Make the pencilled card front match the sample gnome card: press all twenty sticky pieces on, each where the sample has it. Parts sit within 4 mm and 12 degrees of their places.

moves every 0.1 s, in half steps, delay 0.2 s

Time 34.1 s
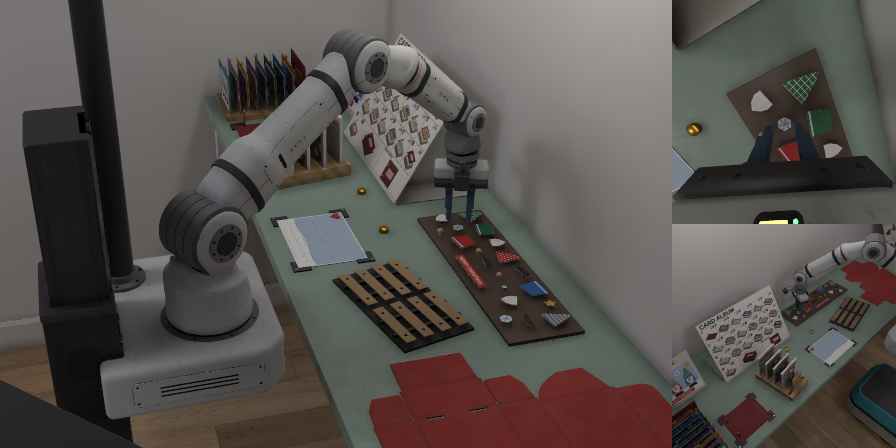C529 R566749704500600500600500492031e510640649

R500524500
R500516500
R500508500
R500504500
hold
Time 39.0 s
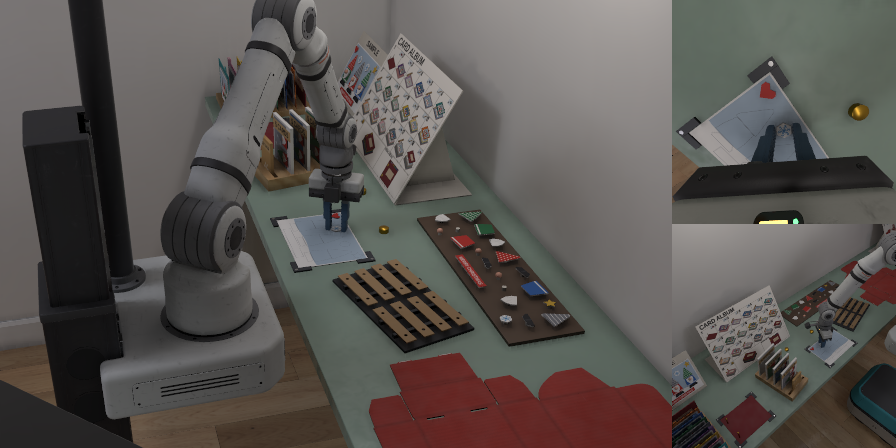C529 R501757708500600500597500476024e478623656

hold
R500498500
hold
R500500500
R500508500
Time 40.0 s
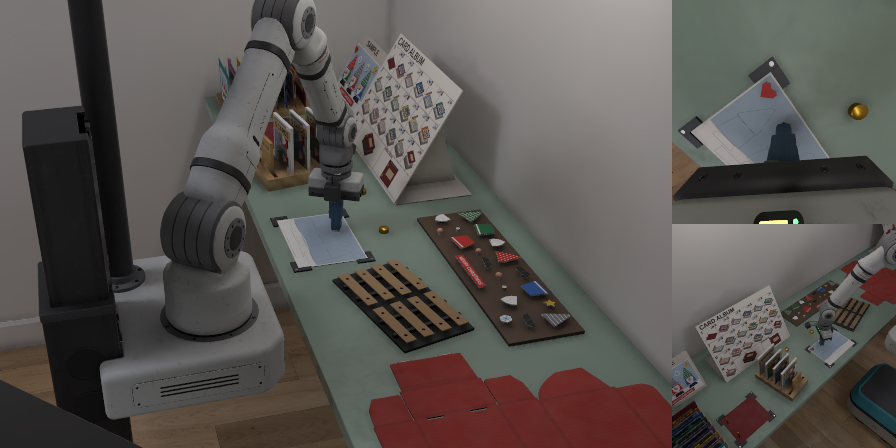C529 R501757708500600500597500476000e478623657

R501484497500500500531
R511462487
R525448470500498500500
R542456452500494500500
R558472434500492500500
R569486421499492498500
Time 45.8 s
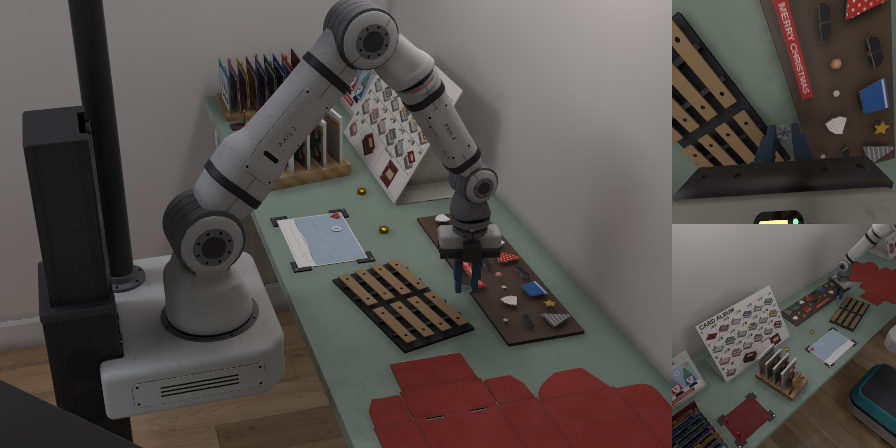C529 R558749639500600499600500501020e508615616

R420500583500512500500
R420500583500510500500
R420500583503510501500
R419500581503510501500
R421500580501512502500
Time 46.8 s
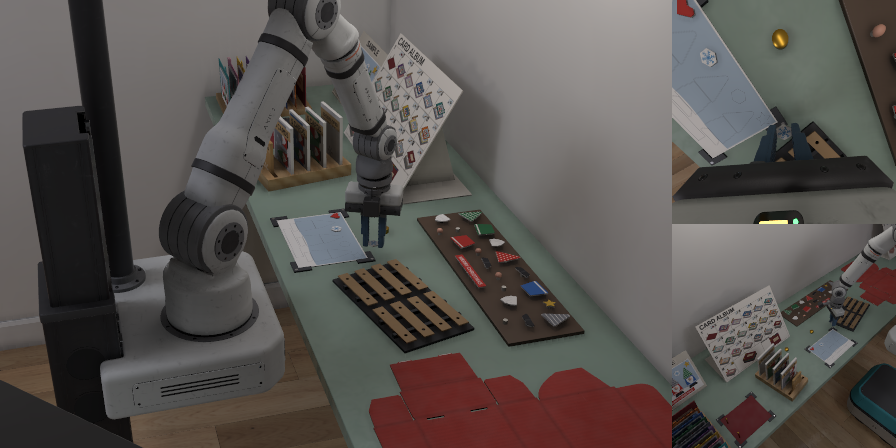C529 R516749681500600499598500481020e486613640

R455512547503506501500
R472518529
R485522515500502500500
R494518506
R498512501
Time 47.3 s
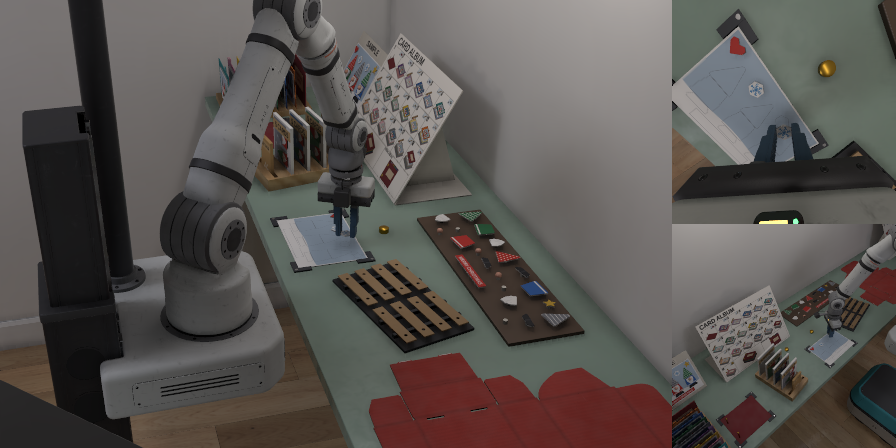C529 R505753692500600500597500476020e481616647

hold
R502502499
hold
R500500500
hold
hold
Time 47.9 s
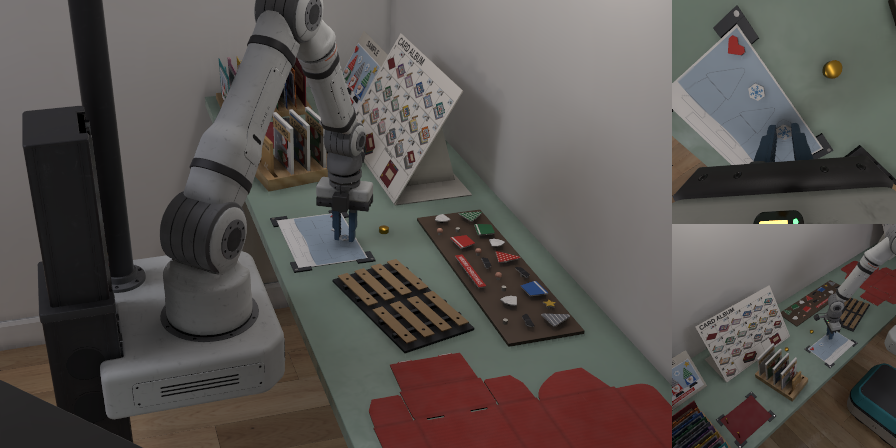C529 R505754692500600500597500476020e481617648

R500506500
R500510500
R501512502
R501512502
R500508500
R500504500500500500504
hold
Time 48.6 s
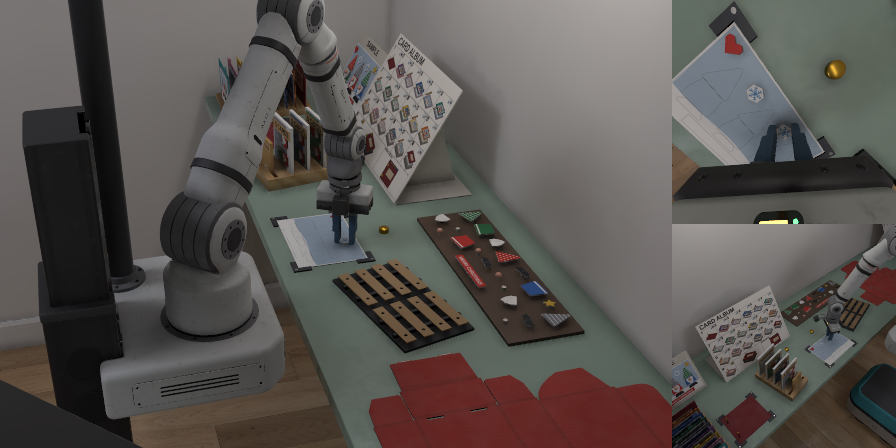C529 R505757692500600500597500476020e482619650

hold
hold
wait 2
R500494500
R500488500500500500476
hold
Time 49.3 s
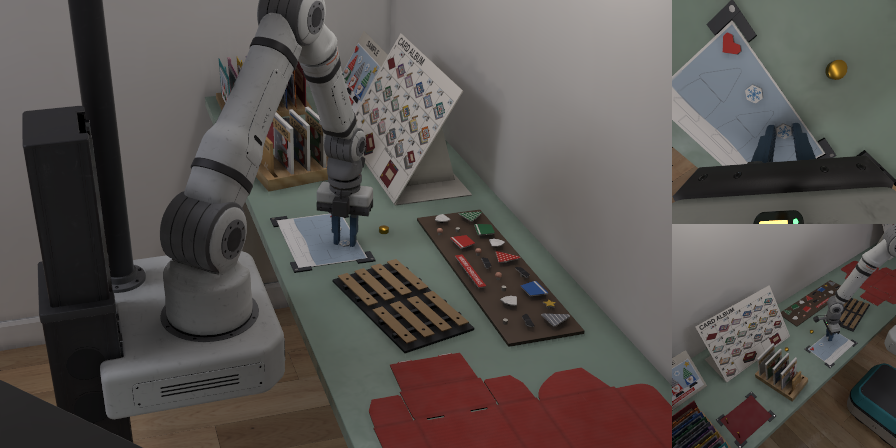C529 R505757692500600500597500476024e482618650

R499496498
hold
hold
hold
hold
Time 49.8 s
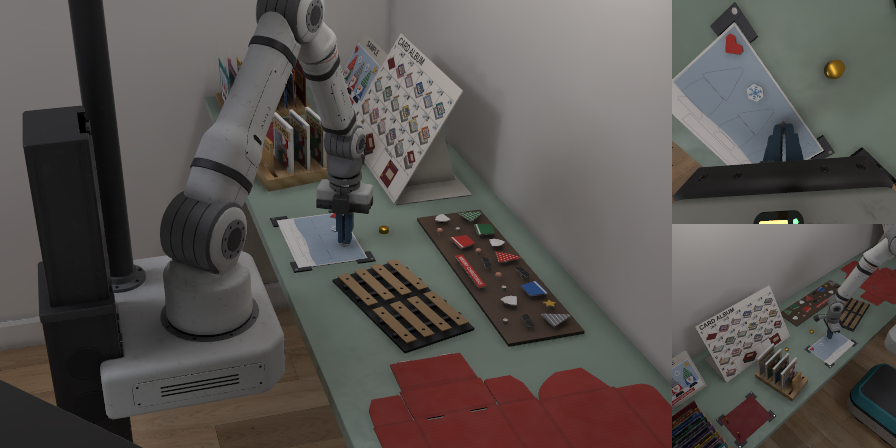C529 R505756692500600500597500476000e482618649

R500506500
R500512500
R501512502
hold
R501510502
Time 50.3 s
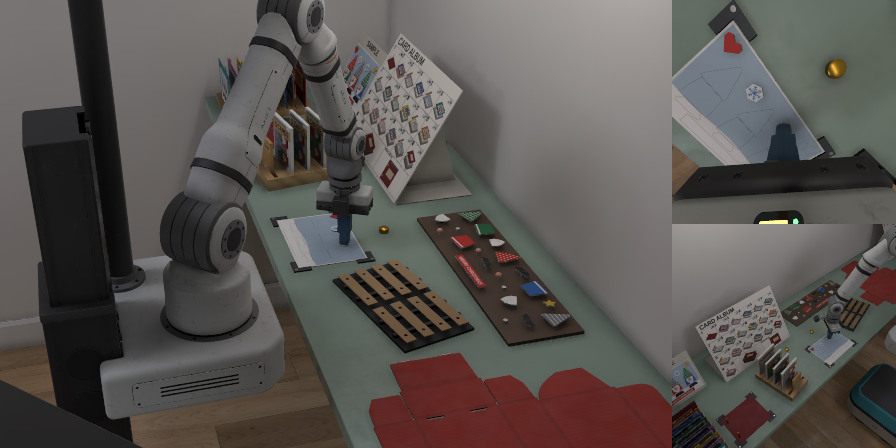C529 R505757692500600500597500476000e482618650

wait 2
R501498502
R504486498500500500534
R520464487
R542450473500502500500
R571456454
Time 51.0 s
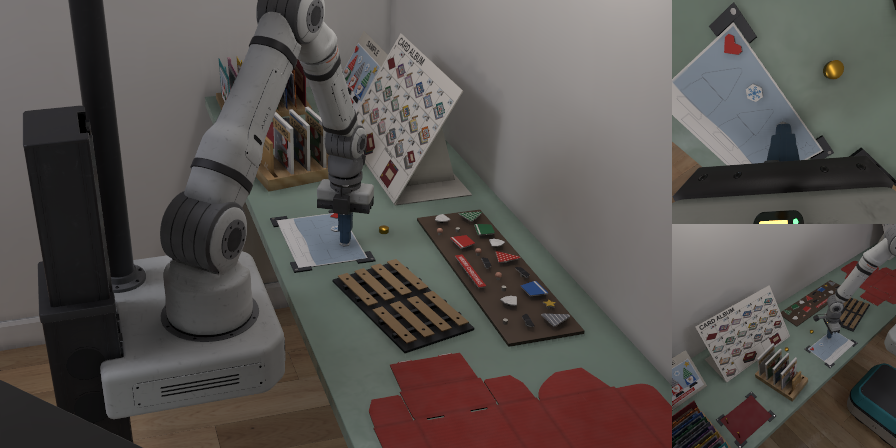C529 R507754691500600500597500476000e482616647

R594472439500502500500
R609484429500504500500
R613494427
R615498426499504498500
R615500426499504498500
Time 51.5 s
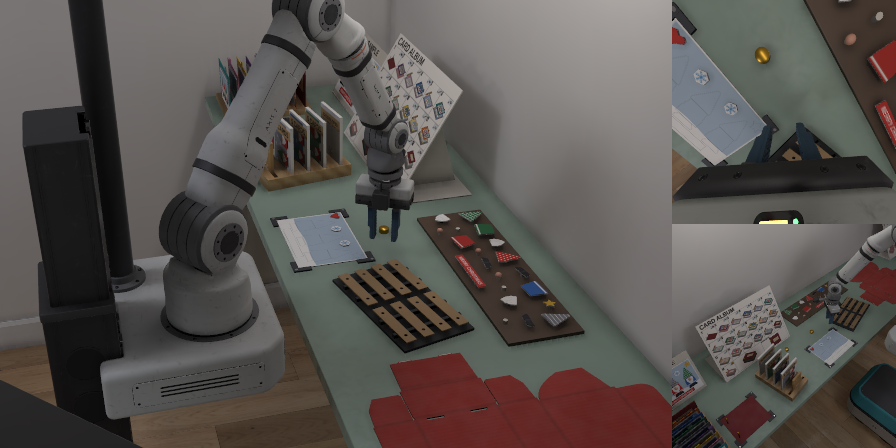C529 R531747676499600500596501473034e493613635

R614500424
R612500425499502498500
R613500427499504498500
R615500426
R615500426499504498500
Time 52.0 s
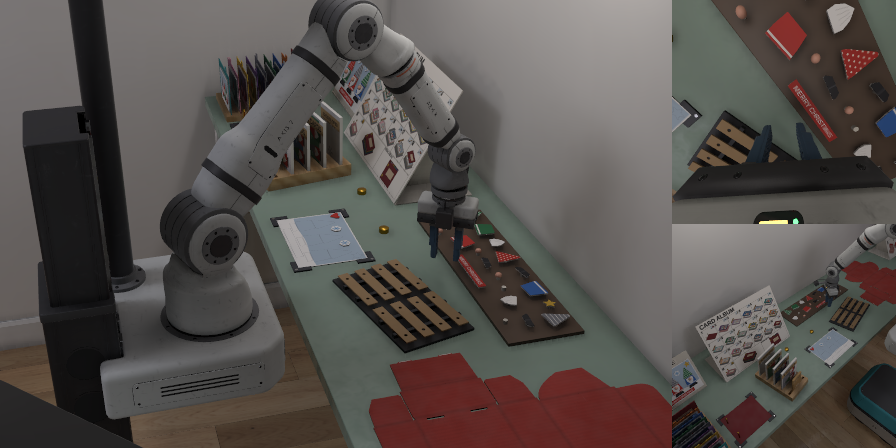C529 R561746657500600500595500470034e508618624

R615500426
R611500428499504498500
R608500430
R591502441500502500500
R571504454500502500500
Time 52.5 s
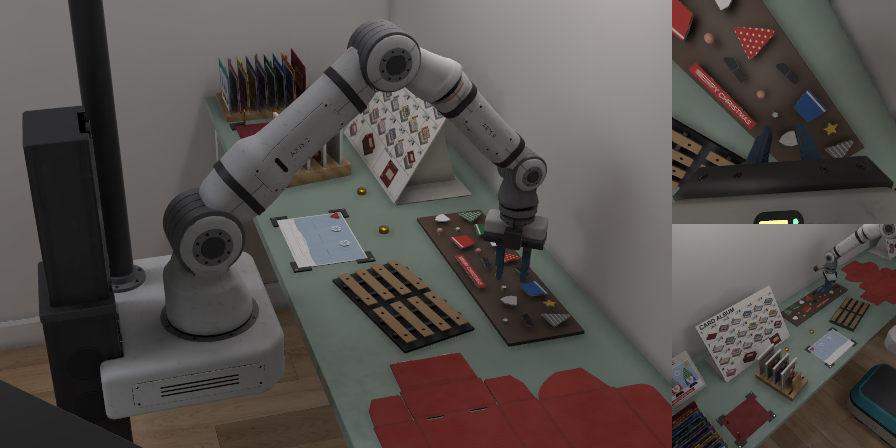C529 R590747638500600500595500468034e523628614

R544508472499502498500
R524508485
R509506495
hold
R500502500
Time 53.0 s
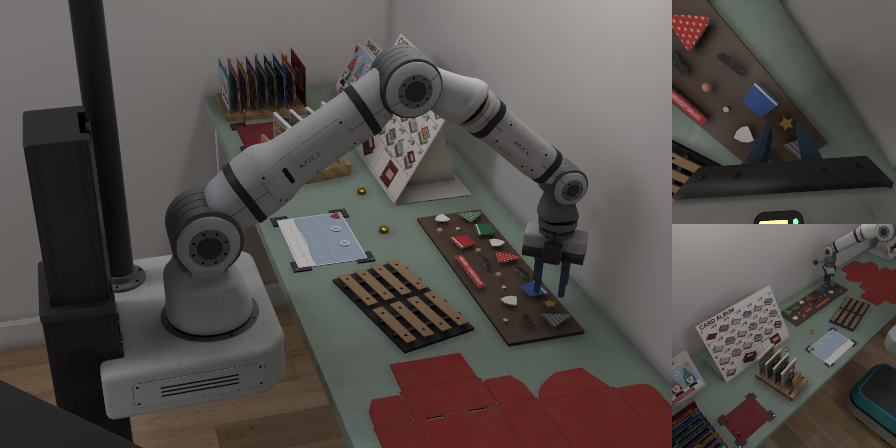C529 R601748631500600500594500467034e529634610

R500502500
hold
hold
hold
R500510500500502500500
R500520500
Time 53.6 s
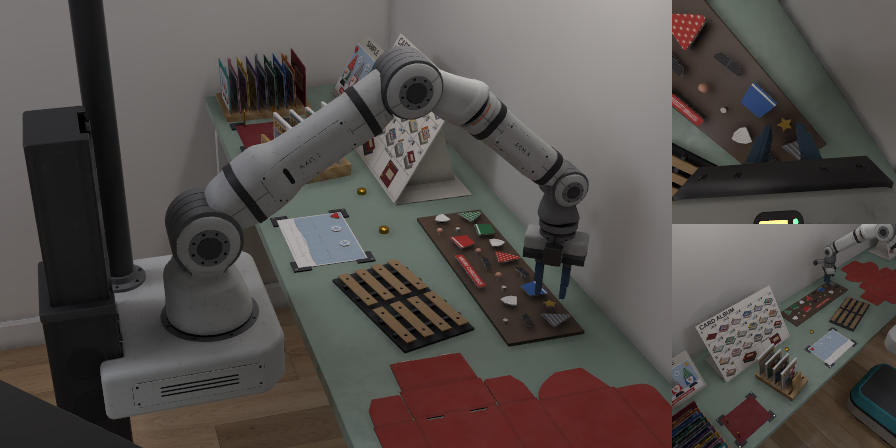C529 R601749631500600500594500467034e529635610

R500526500
R500522500
R499516498
R500510500
hold
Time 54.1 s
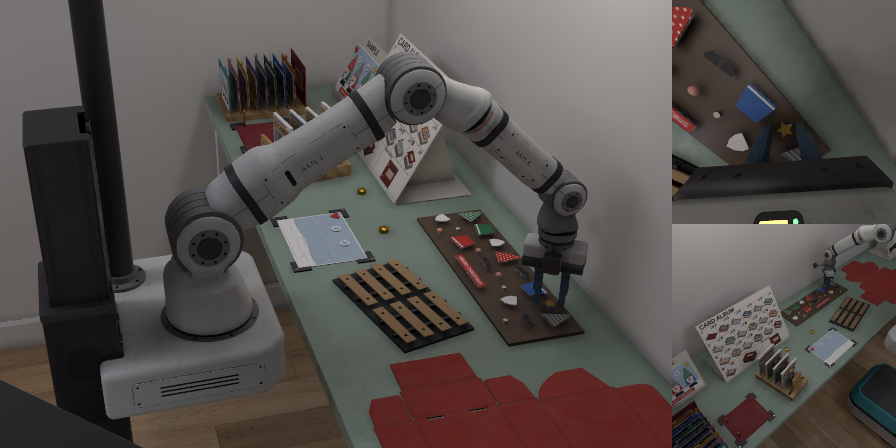C529 R601754630500600500594500466034e531638611

hold
R500498500500500500487
hold
hold
hold
hold
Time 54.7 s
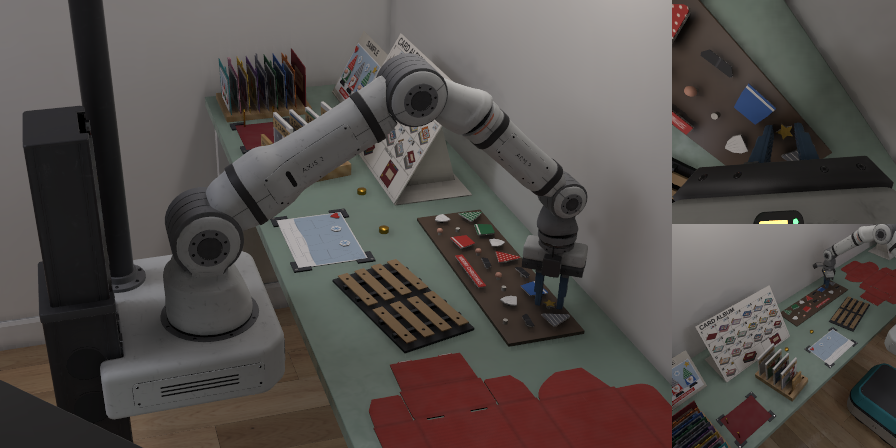C529 R601755631500600500594500466023e531638611

hold
R497488499
R496476500
R484474509
R468482517
R448488531
R428492539
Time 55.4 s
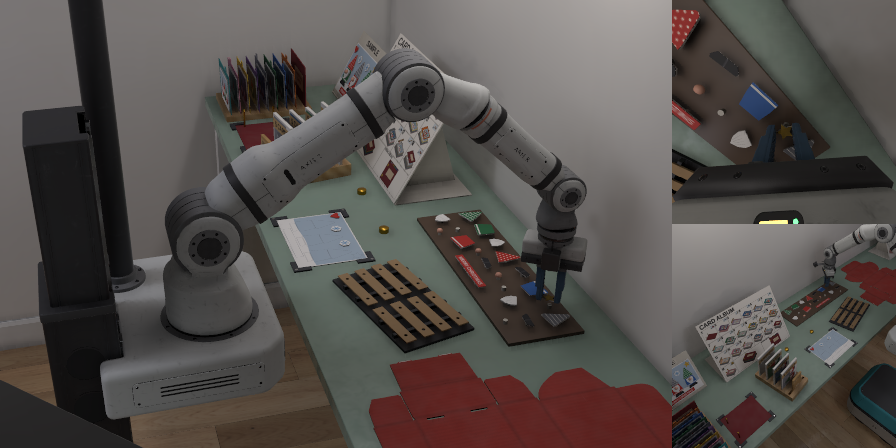C529 R599751632500600500594500466023e528634611

R412496548
R405498552
R403500555
R403500555
R402500554
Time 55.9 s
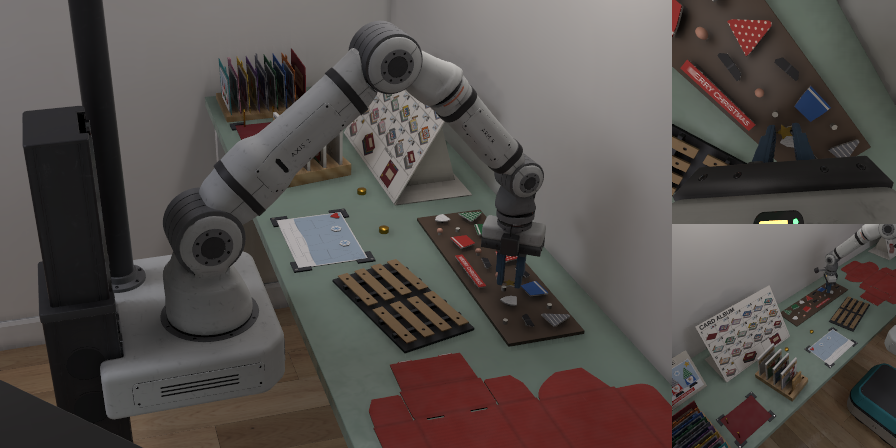C529 R581749642501600500594499466023e519625617

R402500554
R400500555501500502500
R401500556
R403500555
R403500555
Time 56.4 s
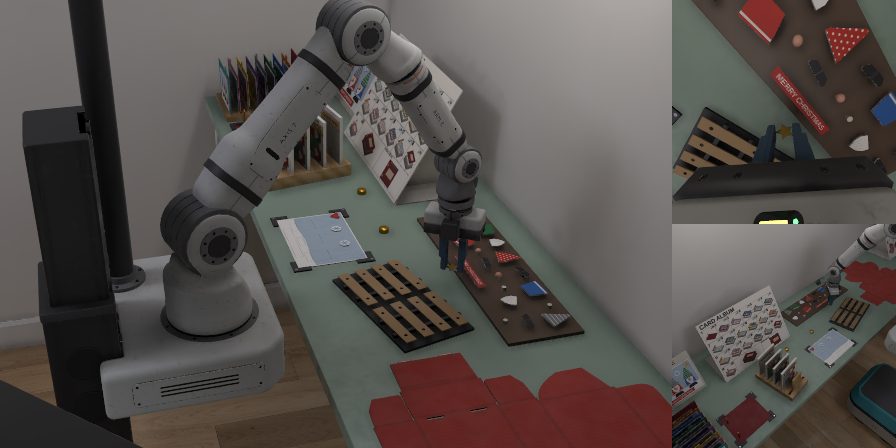C529 R555750656501600500594499466023e507617625

R402500554
R402500554
R405500552
R411500549
R426504540
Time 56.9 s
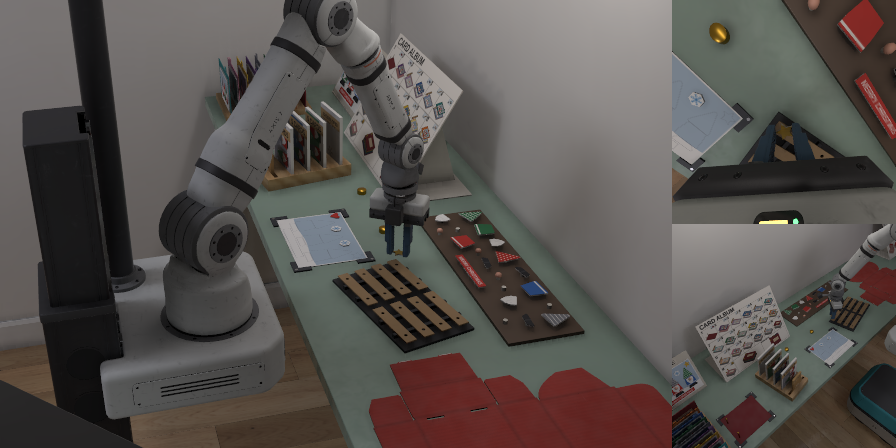C529 R527750672501600500594499466023e491612636

R444510531
R466518521
R482520512
R493516504
R498510501
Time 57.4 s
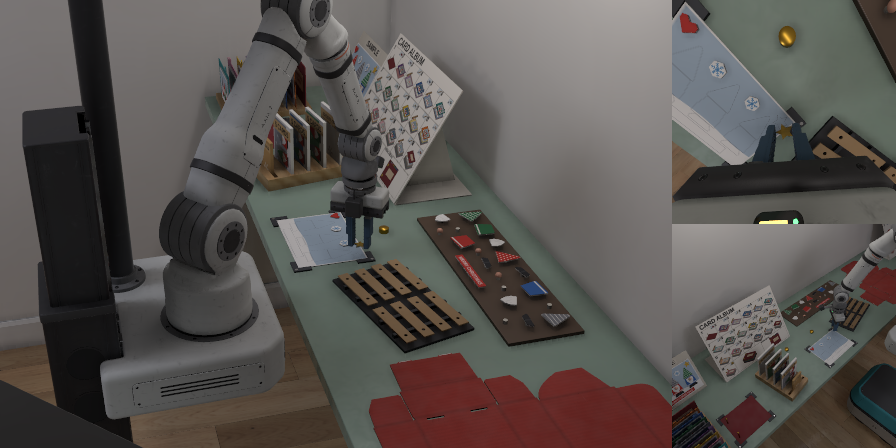C529 R512752680500600499594499466023e485613642

hold
R500502500
hold
hold
hold
R500504500
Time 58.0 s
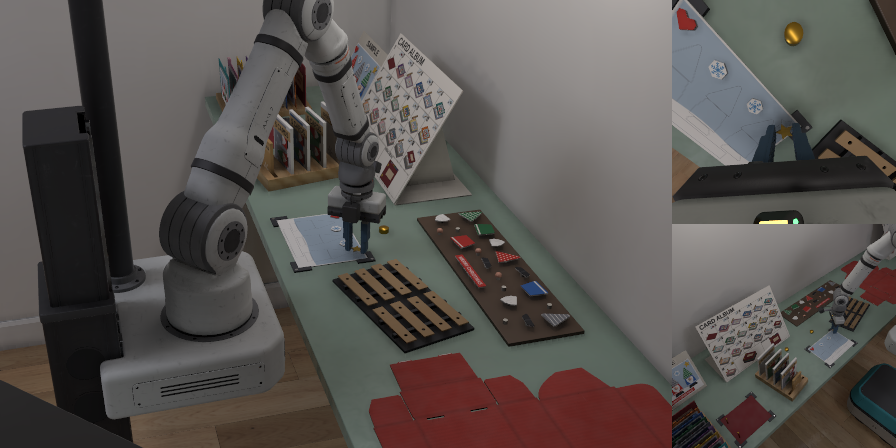C529 R511754680500600500594500466023e485614643

R500508500
R500512500
R499510498
R499508498
R500504500500500500504
hold
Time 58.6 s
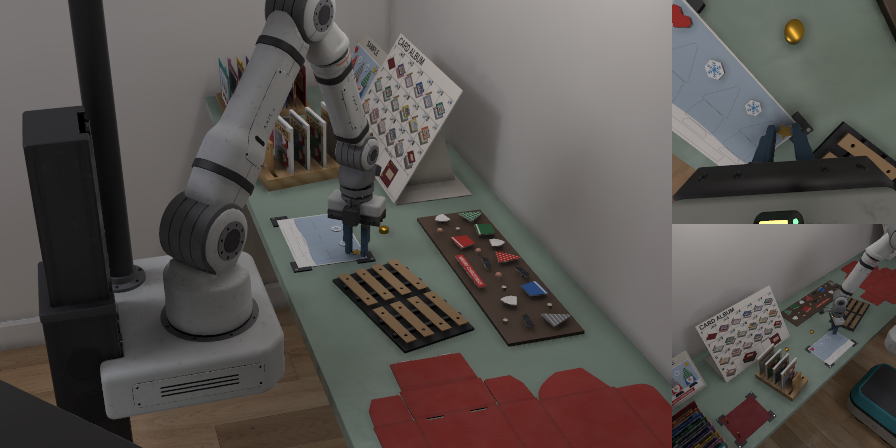C529 R511756680500600500594500466023e486615644

hold
hold
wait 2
R500494500
R500490500500500500473
hold
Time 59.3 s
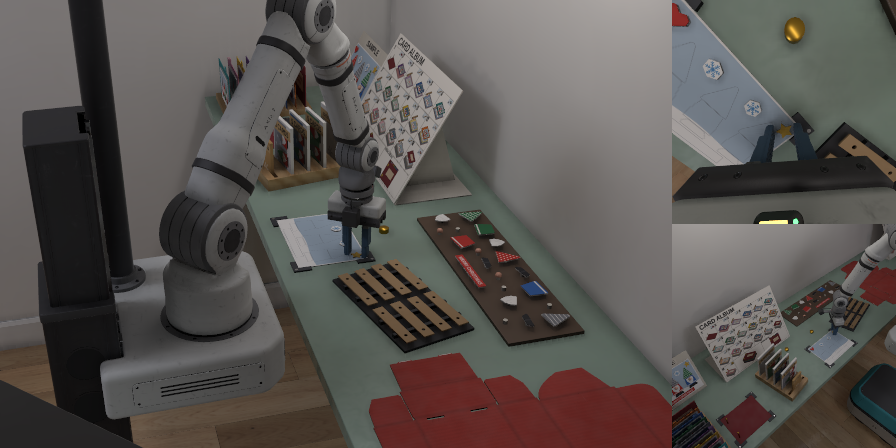C529 R511757680500600500594500466027e486616644

R499498498
hold
hold
hold
hold
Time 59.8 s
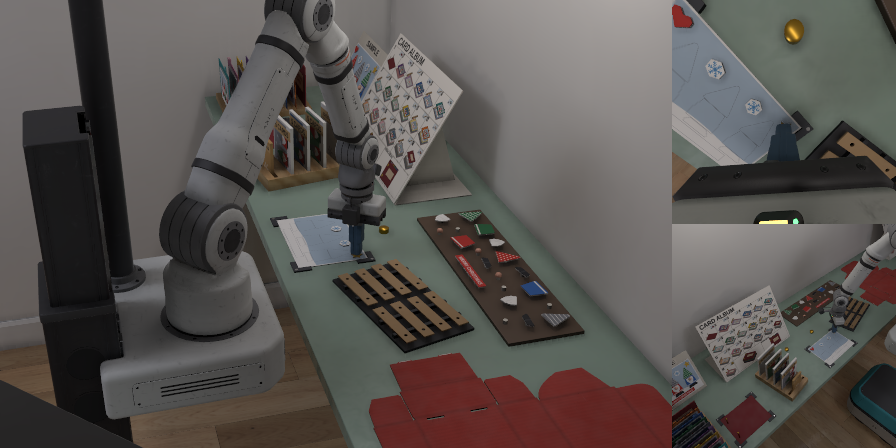C529 R511756680500600500594500466000e486615643

R500506500
R500514500
R500512500
R500508500
hold
hold
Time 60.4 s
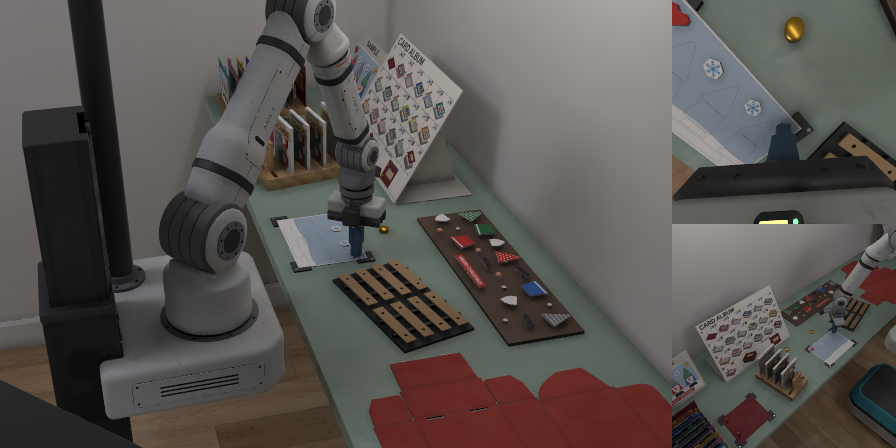C529 R511757680500600500594500466000e486616644

R500498500
R503486501500500500540
R517466498500498500540
R534450495500496500540
R561456494500492500540
R582470492500490500540
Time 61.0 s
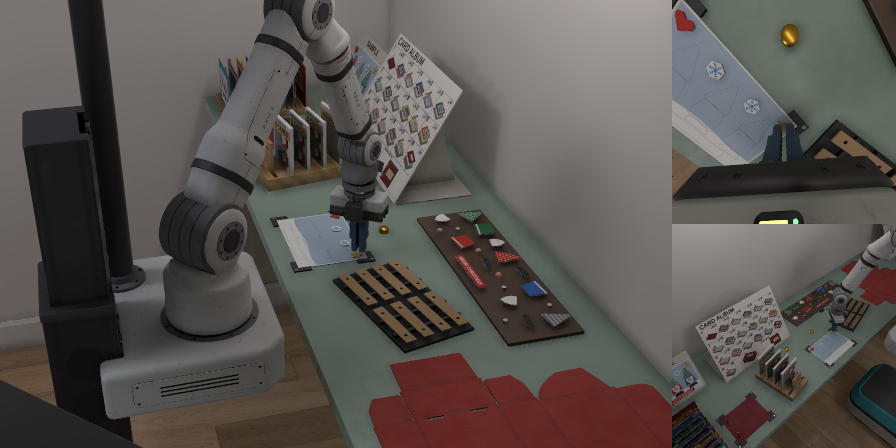C529 R515751680500600500594500467015e486613640

R599486489500488500533
R605494488500486500500
R609500486500486500500
R610500488499486498500
R610500488499486498500
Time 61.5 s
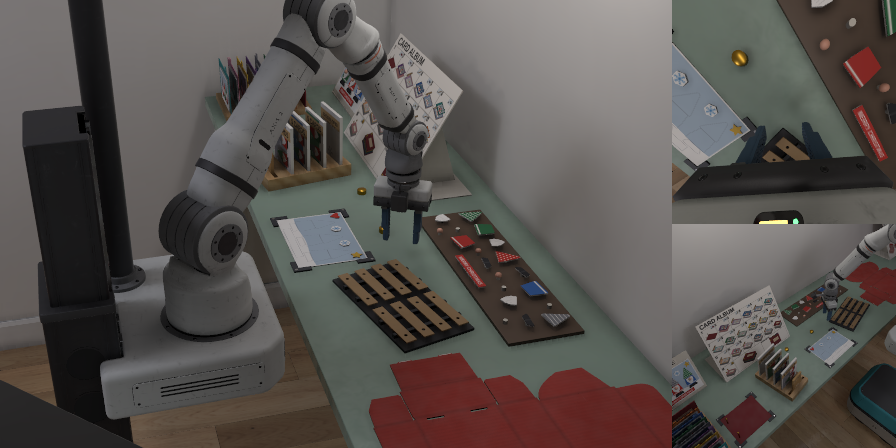C529 R537747678499600500597501477055e494615636

R610498488499486498500
R610498488501486497500
R610500488501486497500
R605500488500486500500
R599500489500488500500
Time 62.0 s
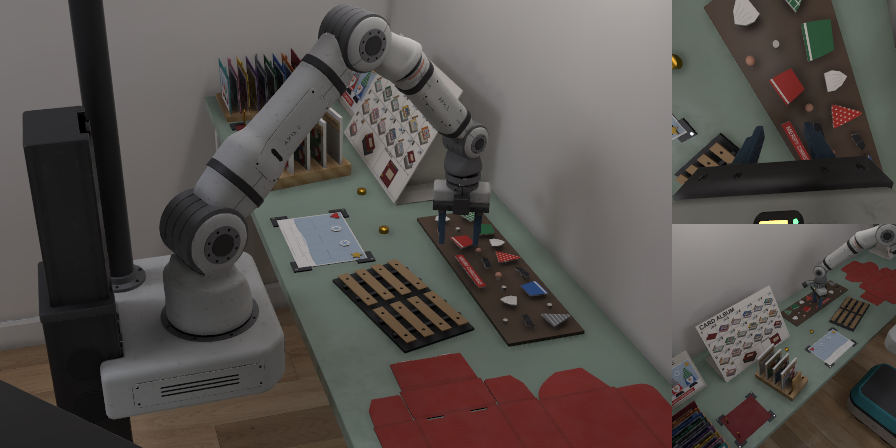C529 R569747674500600500600500491057e512627633

R581502490499490498500
R561504491499492498500
R538506495
R520508498502498499500
R507506501
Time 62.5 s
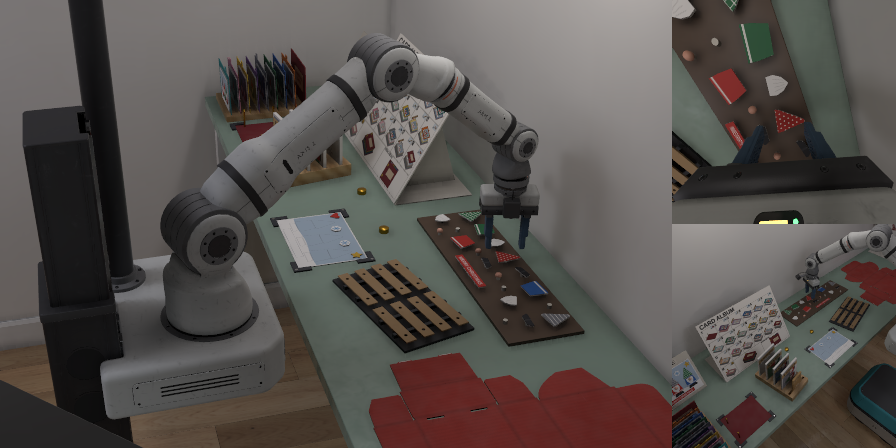C529 R588748672499600500600501499057e521637632

R503502501
R500502500
hold
hold
R500500500
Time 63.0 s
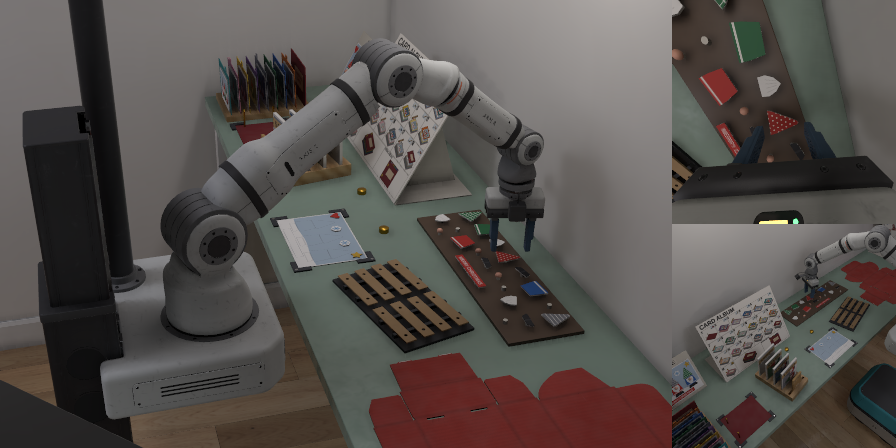C529 R589749672500600500600500500057e522638632

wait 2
R498510501500498500500
R498522501500496500500
R498528501
R500524500
R500516500
R500508500
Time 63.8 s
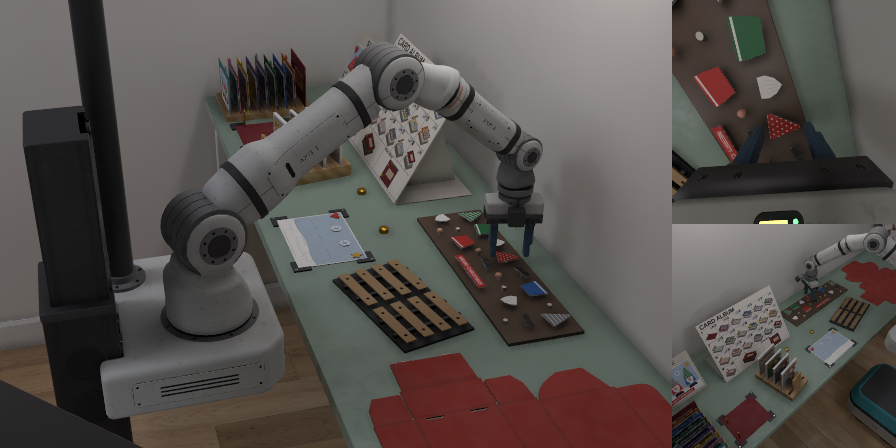C529 R589753672500600500600500501057e523641633

hold
hold
R499500498500500500487
hold
hold
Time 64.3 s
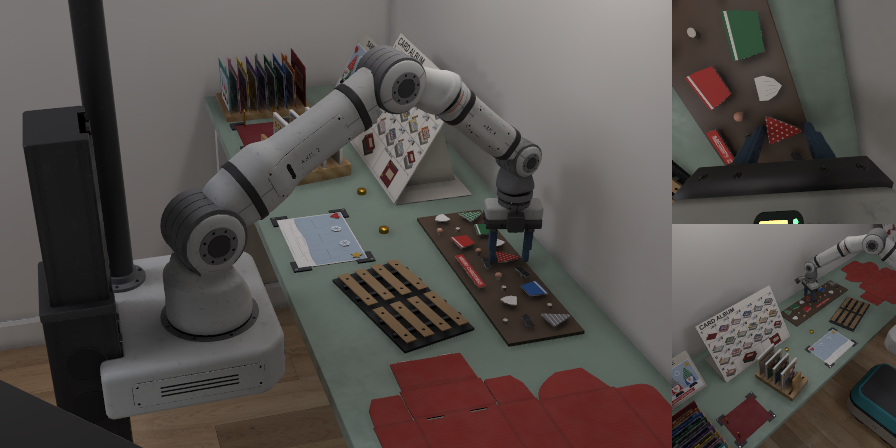C529 R589755672500600500600500501057e524642633

hold
hold
hold
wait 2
R500484500
R496472502
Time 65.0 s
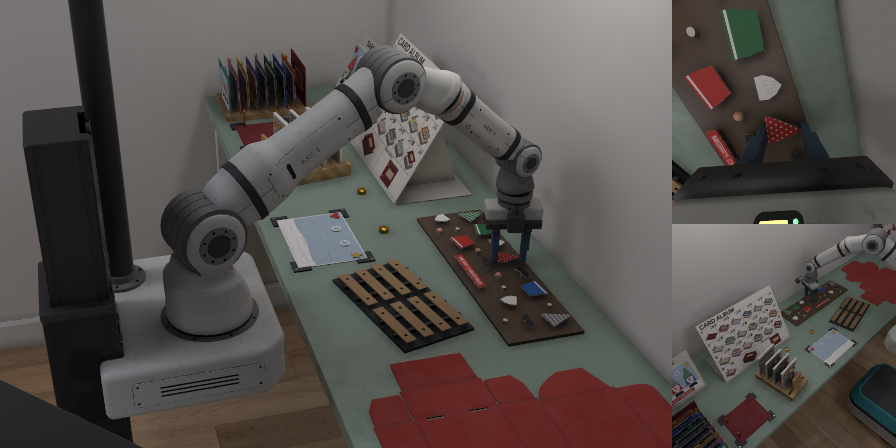C529 R589755672500600500600500501046e524642633

R483472507
R467482516500498500500
R445490525500494500500
R425492534500492500500
R408496541500492500500
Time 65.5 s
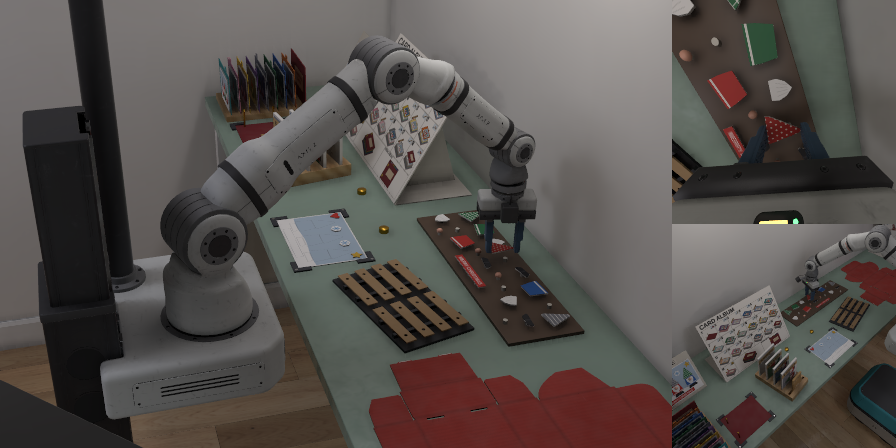C529 R582750675500600500600500503046e519636634

R400498546500492500500
R398500547500492500500
R395500546498492501500
R397500545499492503500
R397500545501492502500
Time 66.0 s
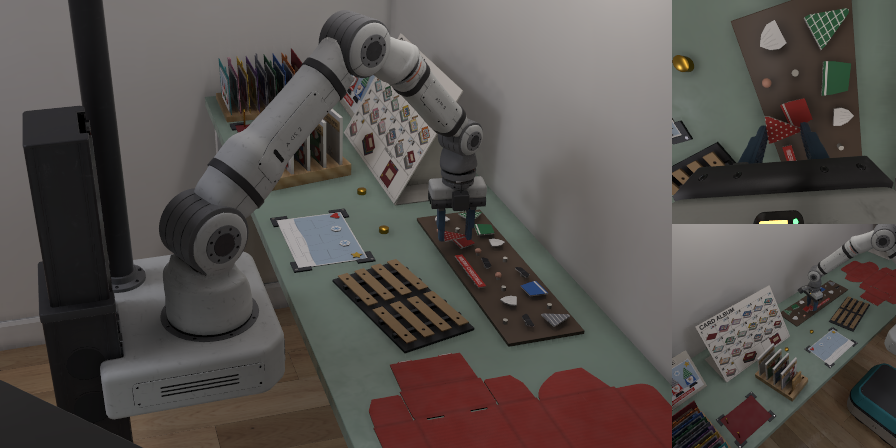C529 R557750686500600500599500510046e506627641

R398500547500492500500
R396498548500492500500
R396500548501492502500
R397500545501492502500
R397500545501492502500
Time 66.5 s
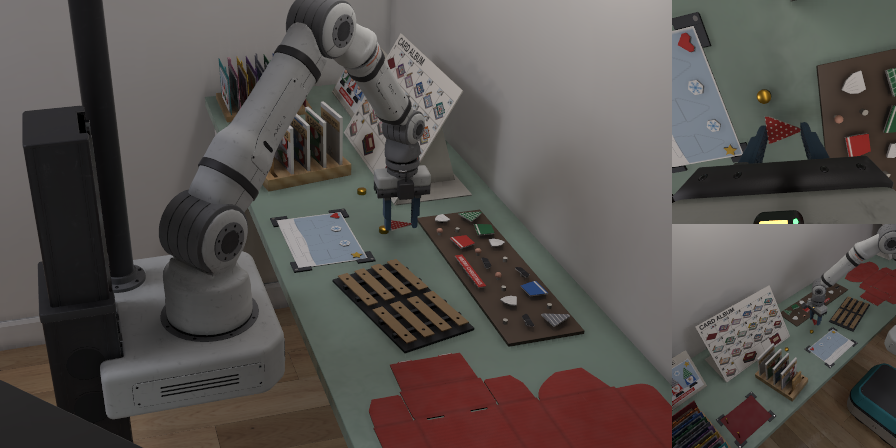C529 R530749699500600500598500518046e492622648

R397500545500492500500
R401498545500492500500
R407500542501492502500
R422504533501494502500
R443510524501496502500
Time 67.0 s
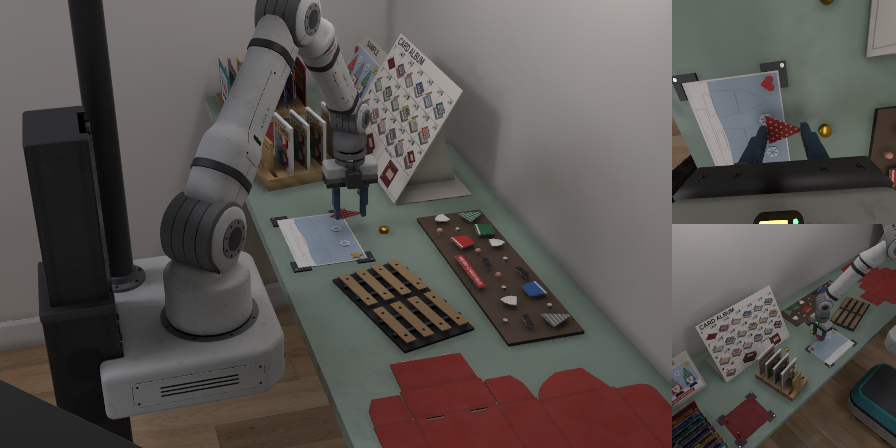C529 R503750710500600500597500525046e478620654

R466518516500496500500
R481520511
R493516504
R498510501501500502500
R500506500
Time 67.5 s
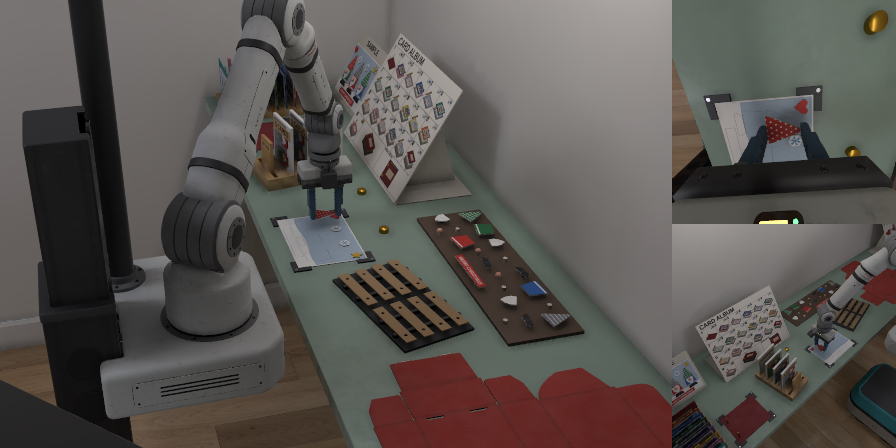C529 R495753714501600500596500527046e474623658

hold
hold
hold
R500506500
R500512500
R500514500
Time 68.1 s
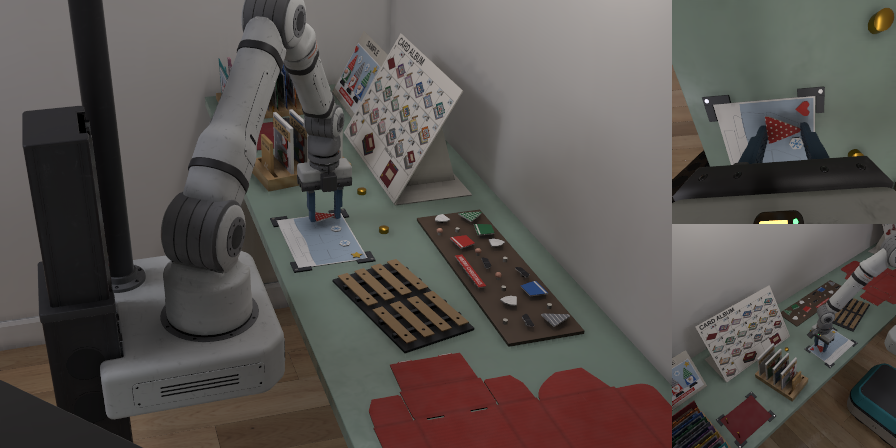C529 R495754714500600500596500527046e474624659

R500512500
hold
R500504500500500500504
hold
hold
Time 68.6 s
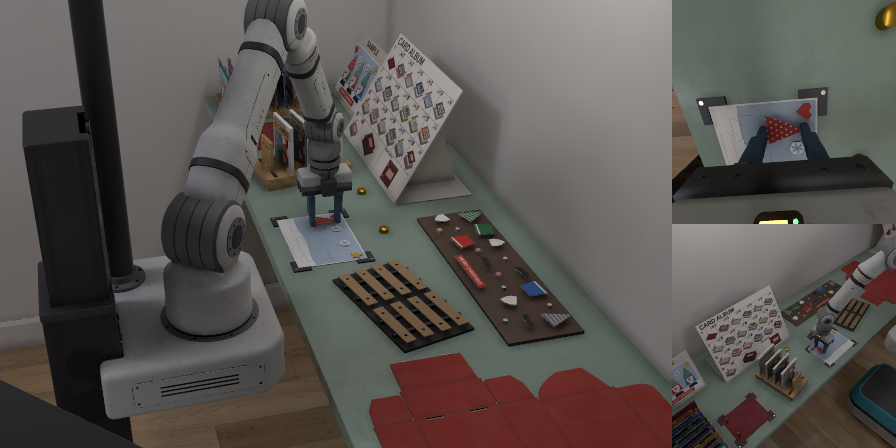C529 R495757714500600500596500527046e475625660

hold
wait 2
R500492500
R500488500500500500464
R499490498
hold
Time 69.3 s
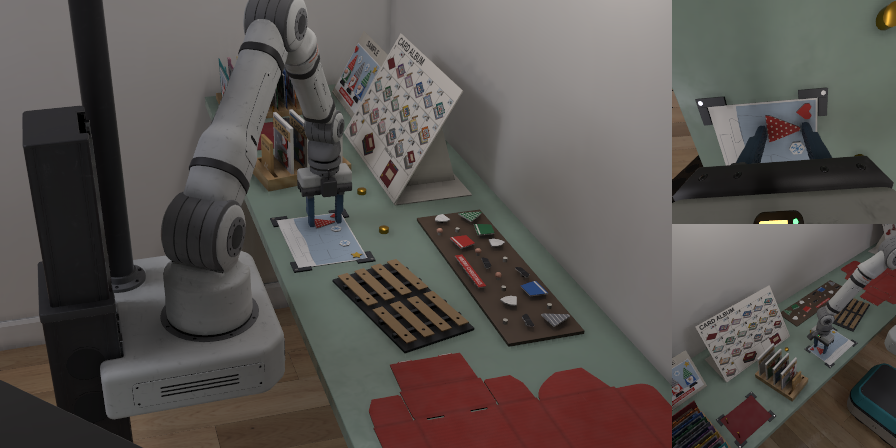C529 R495756714500600500596500527050e474624659

hold
hold
hold
hold
hold
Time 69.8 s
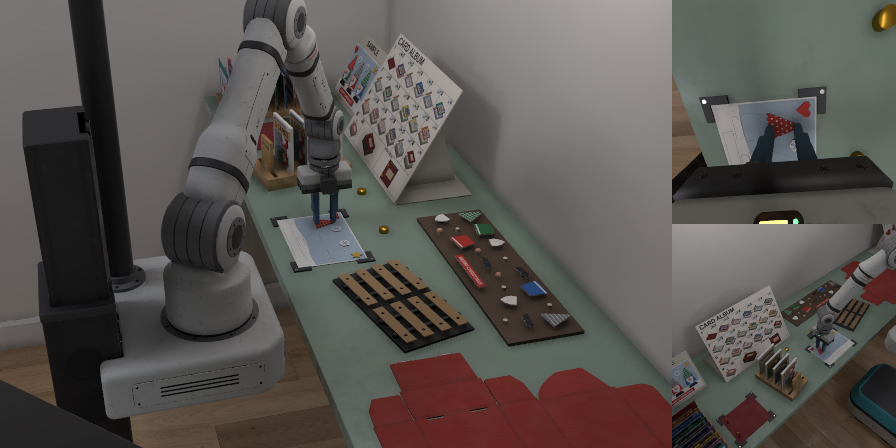C529 R494756714500600500596500527018e474624659

hold
R498506501
R498512501
R500512500
hold
hold
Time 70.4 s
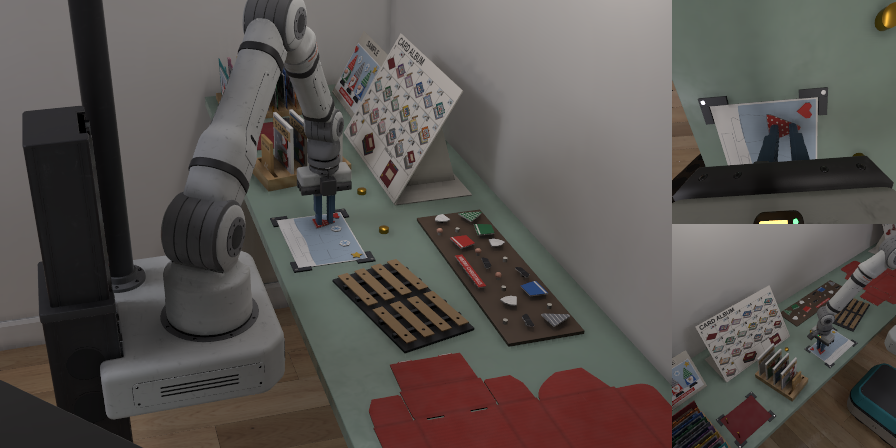C529 R494757714500600500596500527014e474625660

R500498500
R504484498500500500540
R519464485500498500540
R538450465500498500539
R564456442499498498500
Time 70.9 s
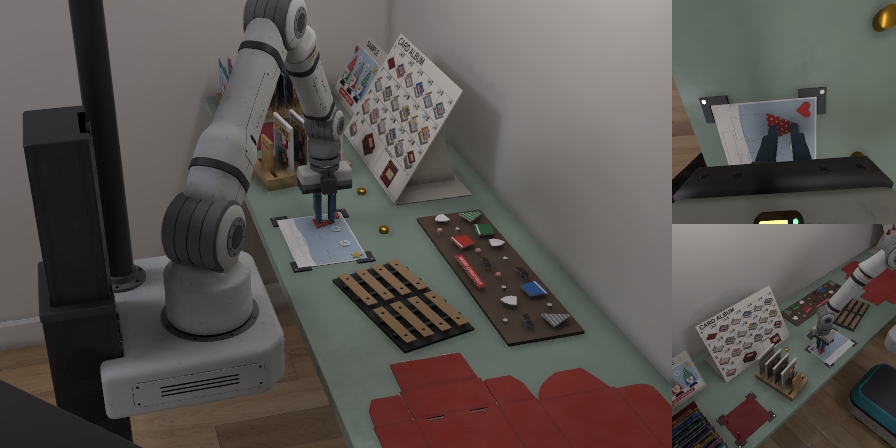C529 R496754713500600500596500528027e475623658

R585470426499498498500
R599486414500496500500
R603494409
R602498408499496498500
R602500408499496498500
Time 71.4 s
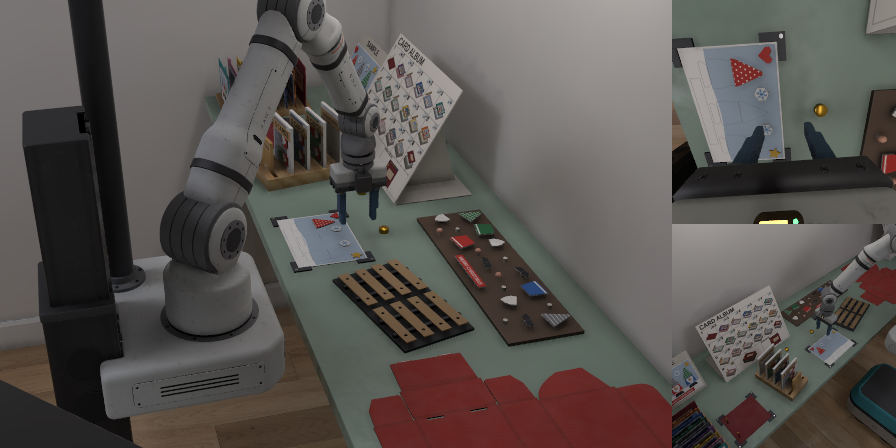C529 R518747694499600500595500530057e485616644

R603500409
R603500409497498499500
R602500408497496499500
R602500408499496498500
R603500409499496498500
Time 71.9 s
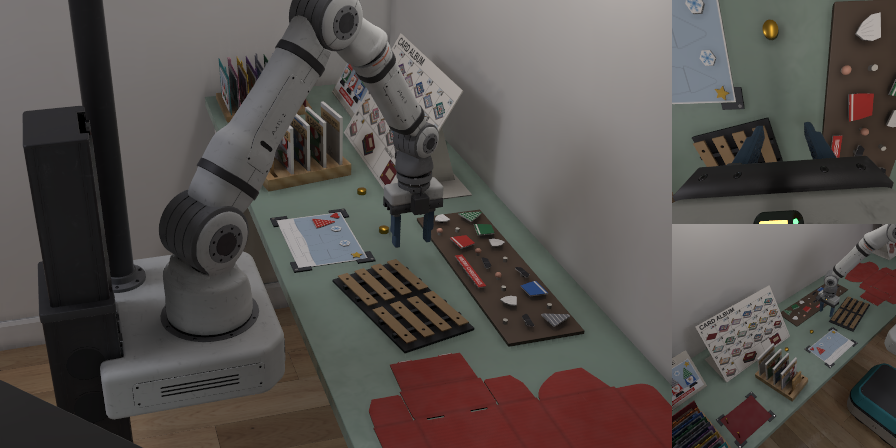C529 R544747670499600500594501533057e500615632

R603500409499496498500
R603500409499496498500
R602500408
R603498409499496498500
R603498409
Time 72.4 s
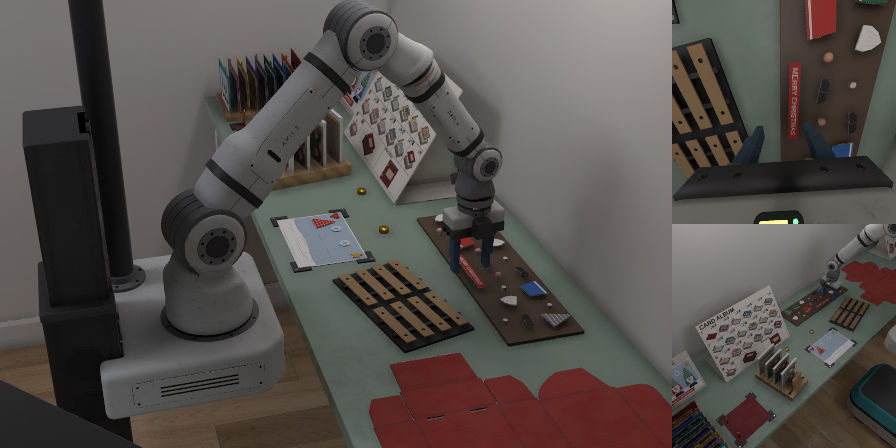C529 R571747646500600500593500536057e513620619

R603500409499496498500
R600500411
R584502424500498500500
R564504442500498500500
R540506465
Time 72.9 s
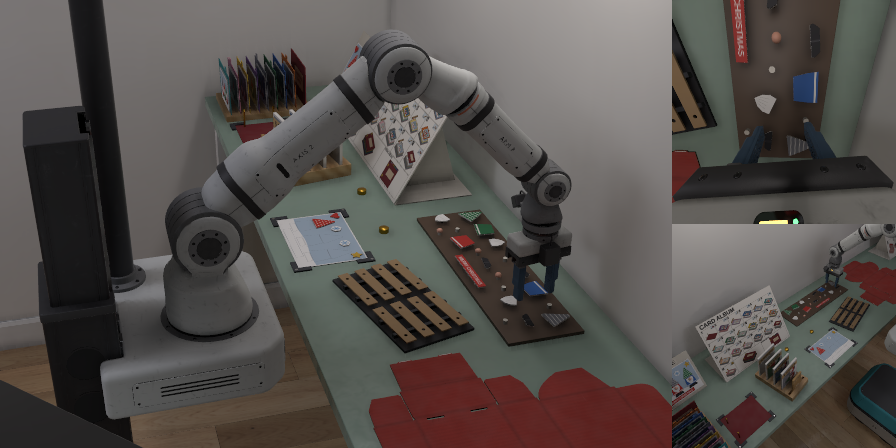C529 R597747623500600501592500539057e526629606

R522508481
R508506493
R504504498499500498500
R500502500
R498502501
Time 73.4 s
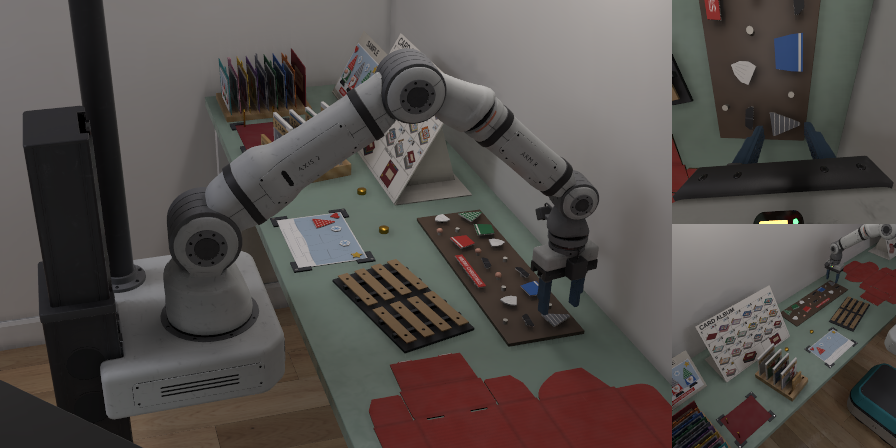C529 R603749618500600500592500540057e530633604

hold
hold
R500510500
R503522501500498500500
R503528501
R500524500
